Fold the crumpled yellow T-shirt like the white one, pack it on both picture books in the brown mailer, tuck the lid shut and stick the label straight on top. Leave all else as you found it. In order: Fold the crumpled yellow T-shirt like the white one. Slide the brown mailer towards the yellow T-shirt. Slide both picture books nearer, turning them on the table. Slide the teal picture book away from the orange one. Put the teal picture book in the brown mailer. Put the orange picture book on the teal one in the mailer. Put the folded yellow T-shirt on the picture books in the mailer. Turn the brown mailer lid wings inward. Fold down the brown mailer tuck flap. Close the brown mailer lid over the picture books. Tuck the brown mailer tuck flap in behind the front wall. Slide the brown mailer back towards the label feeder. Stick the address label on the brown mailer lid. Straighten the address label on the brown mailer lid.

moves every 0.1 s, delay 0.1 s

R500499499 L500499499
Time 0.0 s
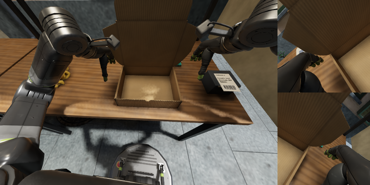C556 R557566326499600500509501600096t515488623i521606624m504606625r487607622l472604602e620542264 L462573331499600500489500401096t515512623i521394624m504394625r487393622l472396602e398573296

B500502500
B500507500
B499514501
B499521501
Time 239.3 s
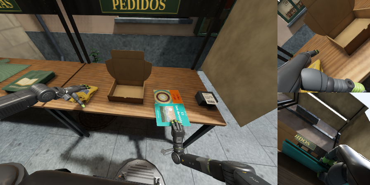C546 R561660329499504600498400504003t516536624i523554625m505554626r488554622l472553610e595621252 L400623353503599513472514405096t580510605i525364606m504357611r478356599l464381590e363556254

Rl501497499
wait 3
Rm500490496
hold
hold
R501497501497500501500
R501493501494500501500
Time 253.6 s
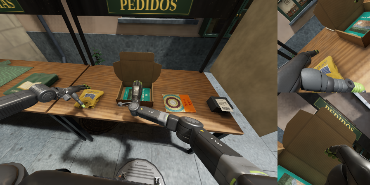C546 R492632385504562578503421562096t517483621i521608623m504609624r488609620l473601604e555605291 L400623353504599514472514405096t580510605i525364606m504357611r478356599l464381590e363556254

R501484498498501500500e504493505
R503473498496501500500e509489508
R507469498493501500500
R513475498490500501500
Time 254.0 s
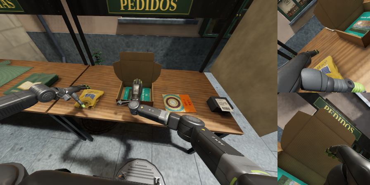C546 R492627384505564577503423564096t515485622i521608623m504609624r488609620l473601604e557603293 L400623353504599514472514405096t580510605i525364606m504357611r478356599l464381590e363556254

R522485498489500501500
R532494498488499501500
R542498498488498501500e539491498
R551499497487498501500e546489496
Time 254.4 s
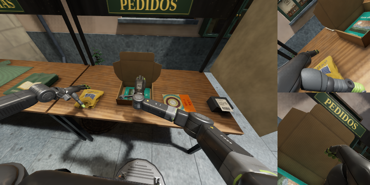C546 R499621384504574567504433574096t515486622i521608623m504609624r488609620l473601604e566600294 L400623353504599514472514405096t580510605i525364606m504357611r478356599l464381590e363556254

R558500497487498501500e550487493
R561500497487498501500e549486489
R561499497488498501500e548483488
R558499497488498500500e543481487
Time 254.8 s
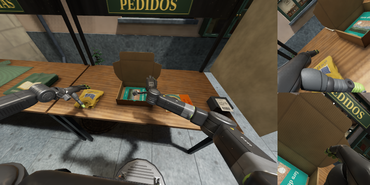C546 R519622382502584554502446584096t515486622i521608623m504609624r488609620l473601604e584596291 L400623353504599513472514405096t580510605i525364606m504357611r478356599l464381590e363556254

R554501498487499500500e537481489
R551501501486499501500e530479491
R552506502485499501500e527480492
R553509503486499501500e523481492
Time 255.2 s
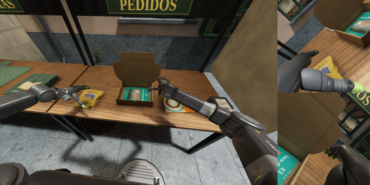C546 R540623382501592539501461592096t515486622i521608623m504609624r488609620l473602604e598589287 L400624353504599514472514405096t580510605i525364606m504357611r478356599l464381590e363556254

R555515504486500500500
R555519505485500500500
R553523506485500500500
R550525506485499500500
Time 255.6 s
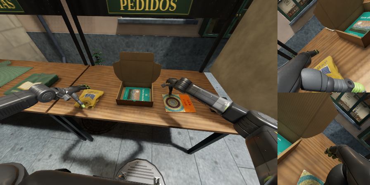C546 R559629383500598521500479598096t515486622i521608623m504609624r488609620l473602604e606583284 L400623353504599514472514405096t580510605i525364606m504357611r478356599l464381590e363556254

R547527506485499500500
R539528506486499501500
R530530506486500501500
R519532505487500500500
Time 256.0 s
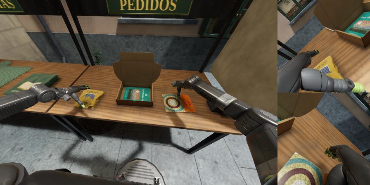C546 R577639385499600501499499600096t515486622i521608623m504609624r488609620l473602603e604581286 L400624353504599514472514405096t580510605i525364606m504357611r478356599l464381590e363556254

R509531504490500499500
R503529502494500499500
R501524500496500500500
R501517499
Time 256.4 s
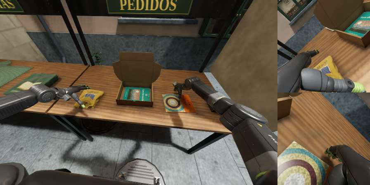C546 R581651386499599487499513599096t515486622i521608623m504609624r488609620l473602603e595583292 L400624353503599513472514405096t580510605i525364606m504357611r478356599l464381590e363556253

R501508500
hold
hold
hold
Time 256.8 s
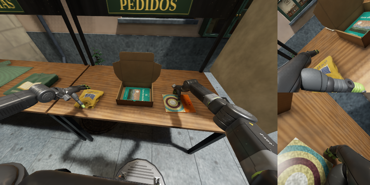C546 R582656386499599485499515599096t515486622i521608623m504609624r488609620l473602603e591585294 L400624353503599514472514405096t580510605i525364606m504357611r478356599l464381590e363556254

R501500497
R501502496
R501503495
R501503494l499502498
R501502491
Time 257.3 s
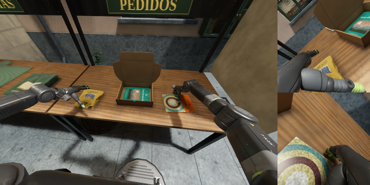C546 R582657385499599485499515599096t515486622i521608623m504609624r488609620l473603603e592585293 L400624353504599514472514405096t580510605i525364606m504357611r478356599l464381590e363556254

R500500487e515499492
R499500481e521498487
R499501476
R498501473m500498501
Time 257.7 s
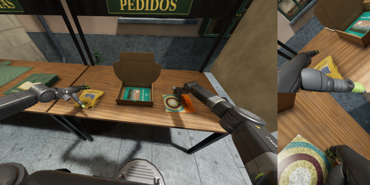C546 R581657381499599486499514599096t515486622i521610622m504610623r488609620l473602604e597585290 L400624353504599513472514405096t580510605i525364606m504357611r478356599l464381590e363556254

R498500472
R498500472m500497501
R498500472i500498501
R498500473m500496501
